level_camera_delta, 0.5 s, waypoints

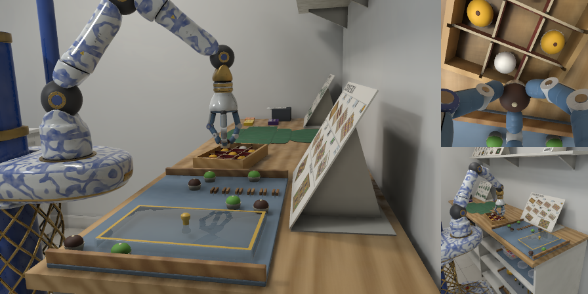R 5 212 1197, 0 100 0, 85 0 -53, 28, tips 0 -21 146, 19 11 146, -19 11 146. Base. Camera 307, -1 19 98, 100 4 0

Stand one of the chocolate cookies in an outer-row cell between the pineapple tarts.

R562503574500485499485t500505498i492496496m507495497 B500500500
